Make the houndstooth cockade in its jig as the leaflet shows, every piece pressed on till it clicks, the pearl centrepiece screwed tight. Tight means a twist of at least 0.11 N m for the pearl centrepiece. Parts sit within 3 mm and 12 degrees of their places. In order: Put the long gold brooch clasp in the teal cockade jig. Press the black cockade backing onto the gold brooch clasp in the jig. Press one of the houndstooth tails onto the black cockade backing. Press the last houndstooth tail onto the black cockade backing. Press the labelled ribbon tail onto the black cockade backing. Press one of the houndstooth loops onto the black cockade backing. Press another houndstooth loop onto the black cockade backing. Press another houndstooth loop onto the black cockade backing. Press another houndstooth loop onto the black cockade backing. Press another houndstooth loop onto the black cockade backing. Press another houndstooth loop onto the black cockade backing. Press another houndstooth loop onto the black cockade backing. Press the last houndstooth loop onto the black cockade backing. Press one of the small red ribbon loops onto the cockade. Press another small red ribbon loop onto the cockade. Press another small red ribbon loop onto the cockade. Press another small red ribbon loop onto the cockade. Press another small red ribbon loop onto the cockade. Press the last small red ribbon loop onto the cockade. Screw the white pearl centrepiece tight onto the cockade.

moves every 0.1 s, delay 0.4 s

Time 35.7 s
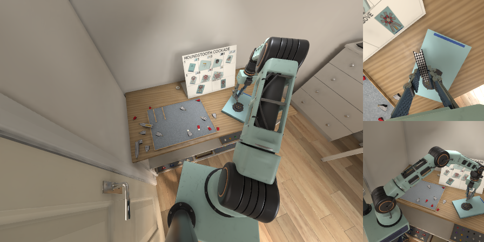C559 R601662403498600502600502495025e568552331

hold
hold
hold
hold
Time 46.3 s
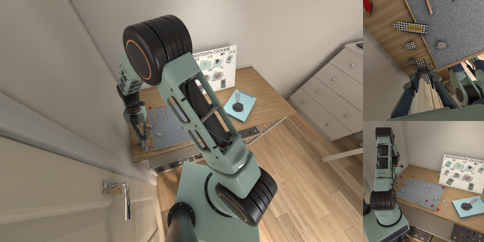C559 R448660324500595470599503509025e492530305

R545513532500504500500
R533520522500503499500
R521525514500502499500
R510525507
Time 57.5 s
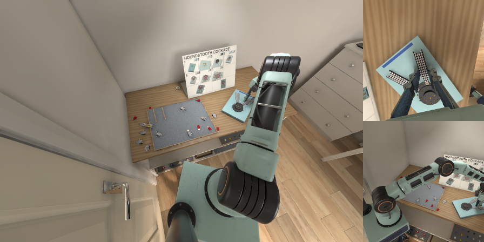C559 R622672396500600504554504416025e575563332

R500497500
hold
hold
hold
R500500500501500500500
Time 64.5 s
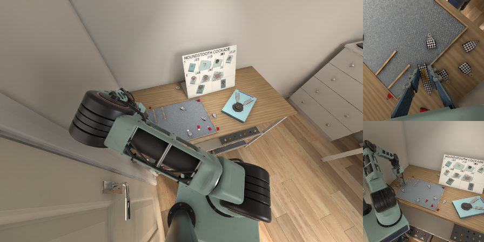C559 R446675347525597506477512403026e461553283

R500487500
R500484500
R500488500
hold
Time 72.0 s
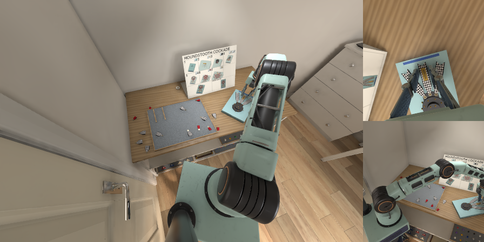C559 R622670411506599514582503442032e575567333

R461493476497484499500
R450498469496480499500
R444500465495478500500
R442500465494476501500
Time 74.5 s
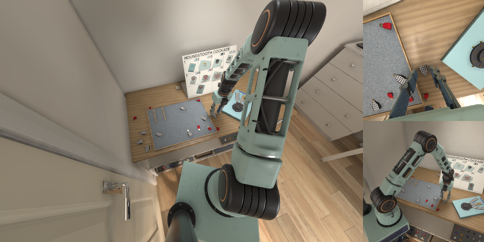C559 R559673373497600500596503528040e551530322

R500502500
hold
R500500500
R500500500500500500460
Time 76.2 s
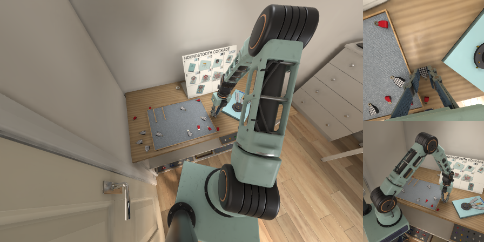C559 R559675373497600500596503527025e552532323

R502497501
R505492503500499500500e498497498
R513484511500497500500
R523478519500494499500
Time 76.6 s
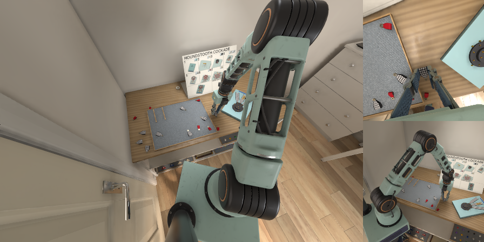C559 R559671373497600500596503527025e551530321

R537478527500491499500
R545484533501489500500
R550493536501488500500
R551501535501489499500
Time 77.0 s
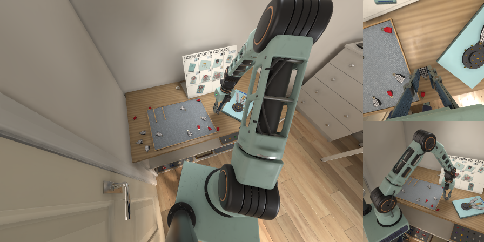C559 R564666376497600500595502530025e552529320

R541509528501491499500
R529514520501493499500
R516516511
R506516505501499499500
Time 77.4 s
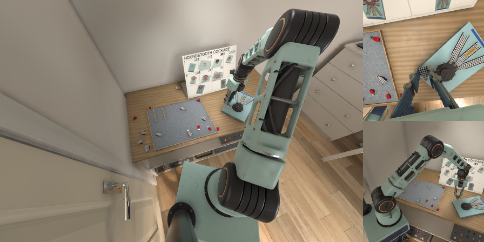C559 R583661391498600500589502546025e562534322

R502510502
R500504501
hold
hold
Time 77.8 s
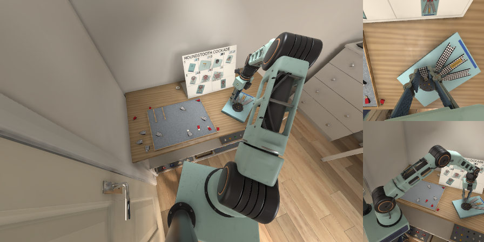C559 R594667398498600500585502553025e570547327

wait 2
R500501500
R500503500
R500504500
R500506500
R500507500
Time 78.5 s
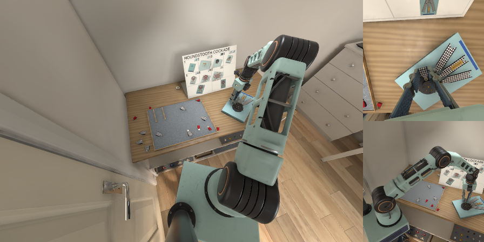C559 R594668399499600500585501553025e570549328

R500505500
R500504500
hold
hold
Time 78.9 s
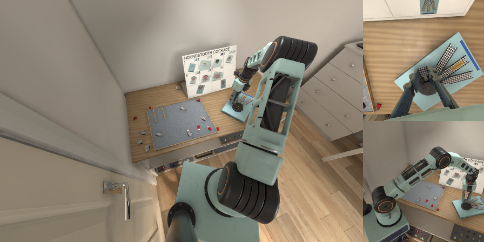C559 R594670399499600500585501553025e570550329

R500500500
R500497500
R500497500
hold
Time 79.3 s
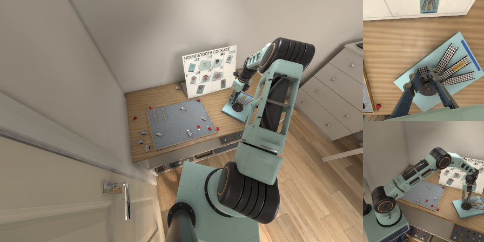C559 R594671399499600500585501553025e570551329

hold
R500500500501500501500
R500501500
hold
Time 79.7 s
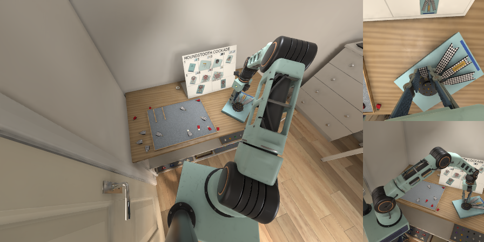C559 R594670399499600501585501553025e570550329

R500501500500499501514
R500501500500499501507
hold
hold
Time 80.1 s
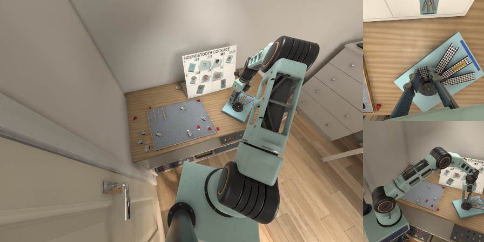C559 R594670399498600501585501553025e571549328

hold
hold
R500497500
R500492500500500500505
R498484499
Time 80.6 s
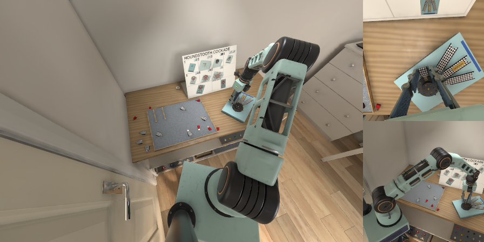C559 R594670399497600501584502554032e572550328

R495478499500500500506
R483480499500498500500
R470486498500495500500
R455493495499493499500
R443497493499491499500
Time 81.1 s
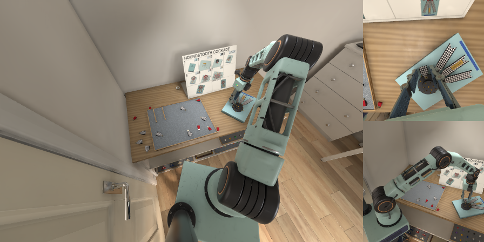C559 R594667398497600501584502554037e571547327

R435500493499491500500
R434501494499490500500
R434501492499490500500
R434500490500490500500
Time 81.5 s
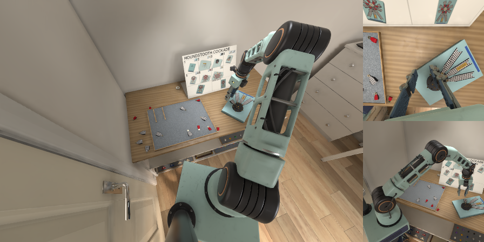C559 R581660397497600501581501559040e564540325

R433499490500490500500
R433500490499490500500
R433500491499490501500
R433501491499490501500
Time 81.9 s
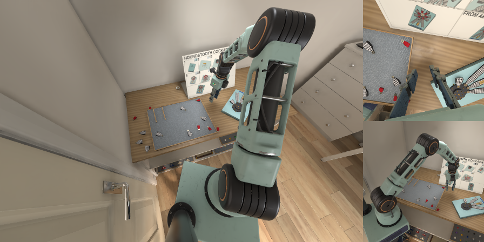C559 R553660394498600500571502570040e551534325

R445506493499492500500
R454512495500493500500
R471518496500496500500
R485520498500498501500
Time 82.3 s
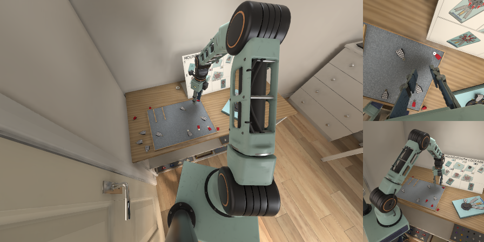C559 R522660389498600499559502581040e537532324

R495516499
R498509499
R500504499
R500501500
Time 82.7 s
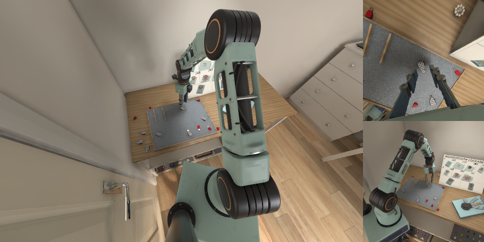C559 R502665387499600498551502586040e526536326

hold
hold
R500501501
R500503501
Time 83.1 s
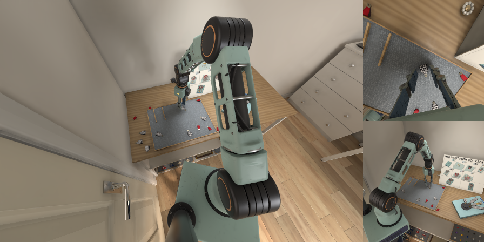C559 R501670386498600498550502587040e525539327

R500508501
R500511501
R499511500500501500500
R499509500
R500505501
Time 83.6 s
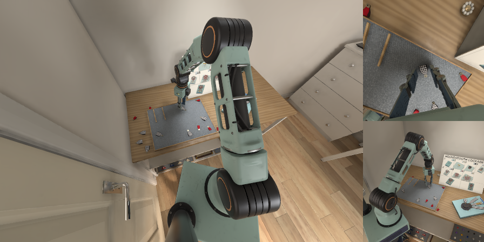C559 R501671387498600498550503587040e525539328

hold
R500500500
R500500499500500500460
hold
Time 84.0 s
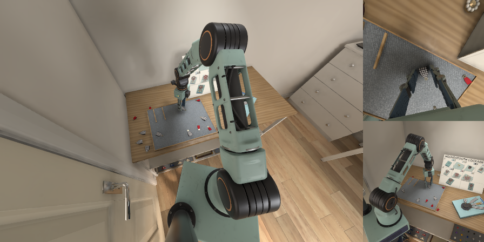C559 R501675387498600498551503586040e525542329

R500500500
hold
hold
hold
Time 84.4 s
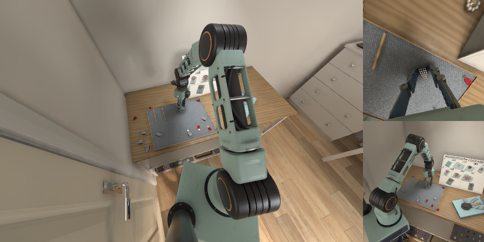C559 R501676387498600498551503586040e525542330

R500499500
R500495500
R500491500
R500487500
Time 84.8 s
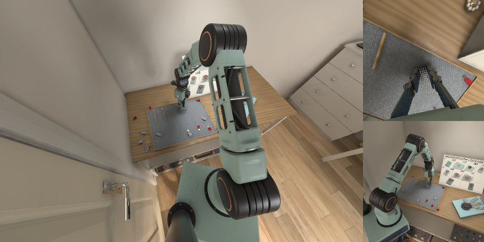C559 R501676387498600498551503586025e525542330

R499485500
R499490500
R500497500
hold
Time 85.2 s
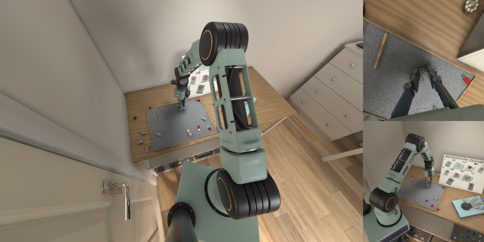C559 R501674387498600498551502586025e525541329

hold
R501496500
R504492500500499500500
R515485500500498500500
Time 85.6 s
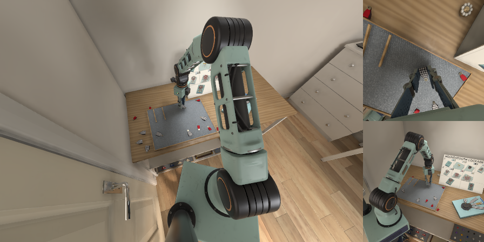C559 R500669387498600498551503586025e525539327

R529481500500497500500
R544482501500496500500
R557487502500495500500
R564494502500494500500
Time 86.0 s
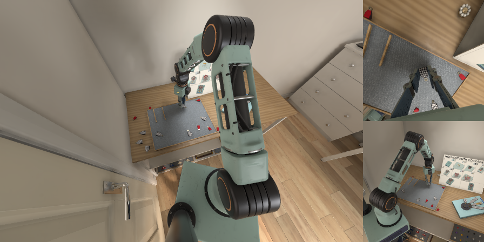C559 R501668387498600499550502586025e526537327

R566500501500493500500
R568502501500493499500
R567501501500493499500
R568500501500493499500
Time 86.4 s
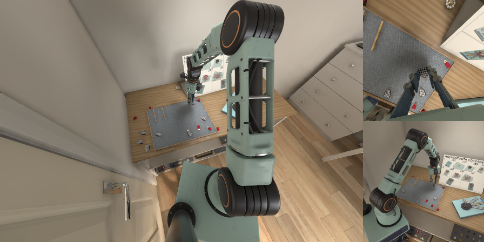C559 R520660387498600499545502589025e538531323

R569501501501493500500
R565502502501493500500
R557503502500494500500
R546509502500496499500
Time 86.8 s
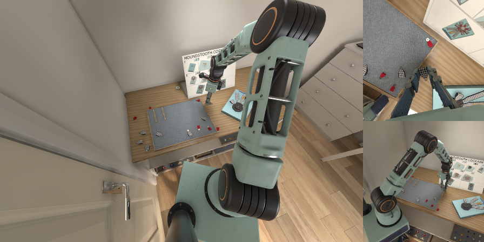C559 R545660388498600499536502593025e554531322

R534515501501497499500
R519517501501498499500
R508516500
R502510500
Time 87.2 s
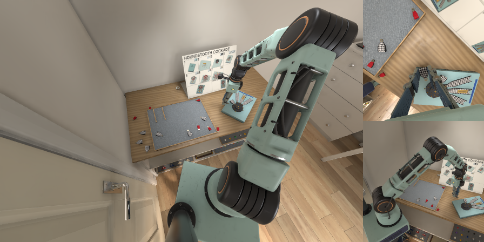C559 R577661389498600499525502597025e570535320

hold
hold
hold
hold
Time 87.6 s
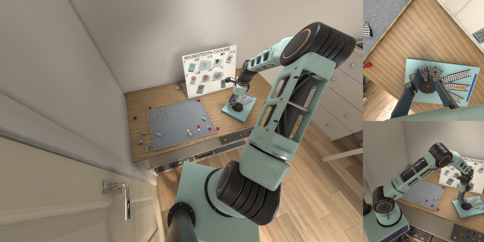C559 R587668389498600499522501598025e576541321

R500500499500499500500
R499501499
R499502500500499500500
R499504500
R500505500500499500500
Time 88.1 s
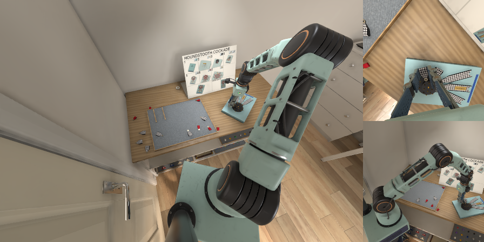C559 R587669389499600500522501598025e576541321

R500506499
R500505499
R500503500
hold
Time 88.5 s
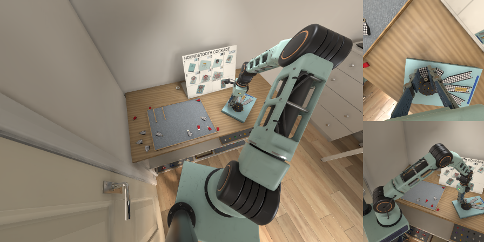C559 R587670389499600500520501598025e576542321

hold
R500499499
R500496499
hold
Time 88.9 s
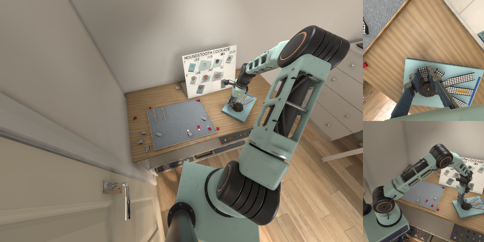C559 R587671389499600500520501598025e576543322

R500498500
hold
hold
R500500500500500501500
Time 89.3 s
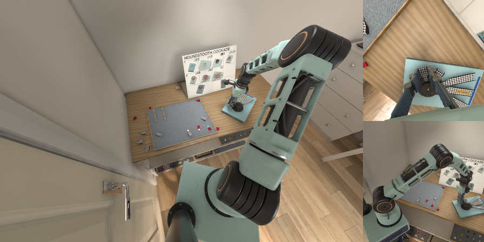C559 R587670389499600500520500598025e576542321

R501501500499500502500
R501501500499500502500
R500501501500500501514
R500500501500500501507
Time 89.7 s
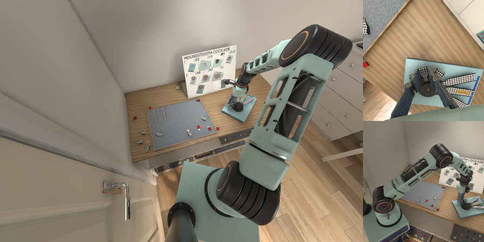C559 R587670389499600500520501598025e576542321

R500500500
hold
hold
hold
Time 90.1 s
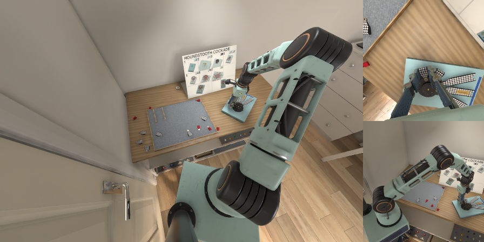C559 R587670389496600499520502598025e578543321

R500496500
R500492500
R498484499500500500505
R495479497500500500508e491484494
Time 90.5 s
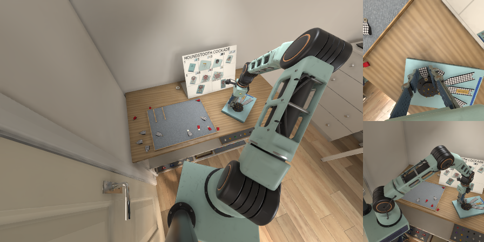C559 R587670389495600499520502598032e578543321

R485480493e486480493
R471487488500501499500e483479493
R457494481499502499500e478479493
R446499476e473479494
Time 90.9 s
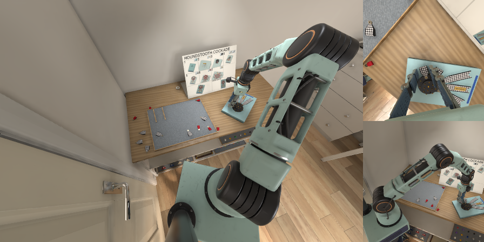C559 R587667389495600499520502598035e578541320

R441501474499502500500e469480495
R440500475
R438499473499502500500
R438498472499502500500
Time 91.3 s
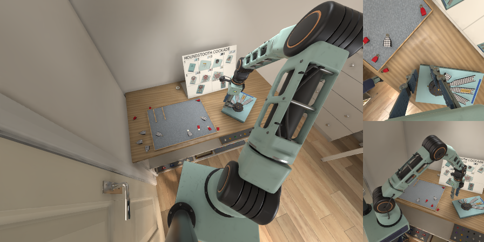C559 R571660382496600499522502598040e570531316

R439498473500502500500
R439498475500502500500
R439500475499502500500
R438501474
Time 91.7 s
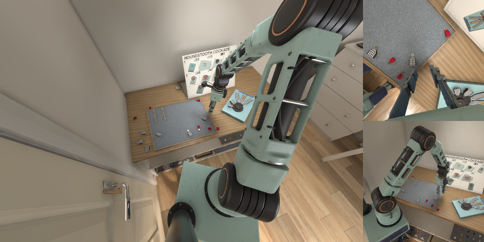C559 R545660370497600499524502597040e555523314

R439501474499502500500
R436501473
R437501474500502500500
R438500474
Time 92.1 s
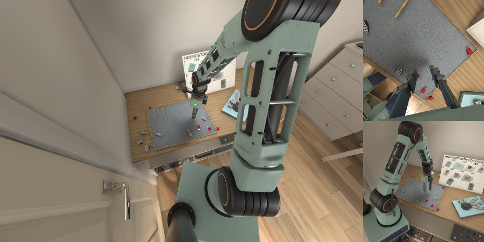C559 R518660359498600499527502596040e539518311

R439500475499502501500
R443501475499502501500
R453507479500501500500
R464514483500501500500
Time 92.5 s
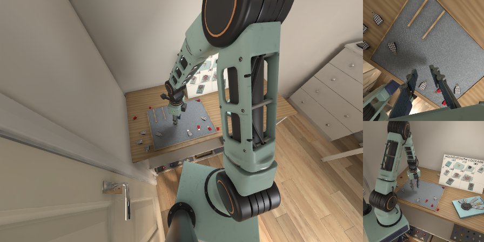C559 R490660347499600499530502595040e522517307

R478519489
R490519496
R497514498
R499507500
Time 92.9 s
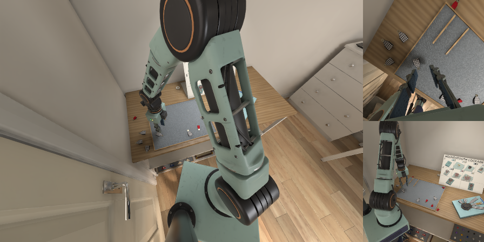C559 R469662337499600498532502595040e507520303

hold
R500500500
hold
hold
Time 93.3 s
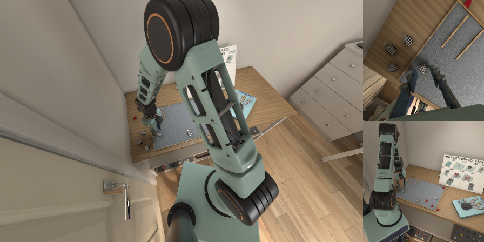C559 R463669334499600498533502594040e500525305

R499501500
R499504499500501500500
R499508499
R498511498
R498511499
R499509500
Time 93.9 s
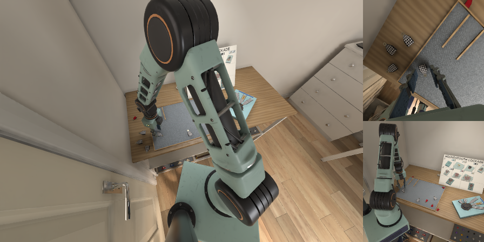C559 R462670334498600498533502594040e500525305

hold
hold
R500500500500500500460
hold
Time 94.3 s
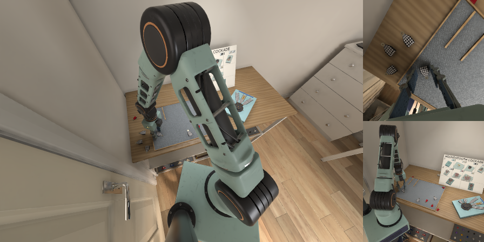C559 R462674333498600498534502594040e497528306

hold
hold
hold
hold
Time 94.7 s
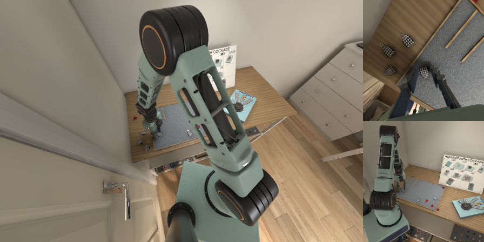C559 R461675334498600498534502594037e497529307

hold
R501496500
R501491500
R500486500
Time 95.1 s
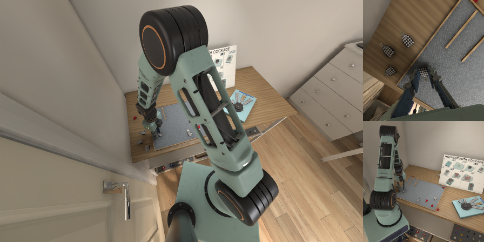C559 R461675334498600498534502594025e497529307

R500485501
R500490501
hold
R499500500
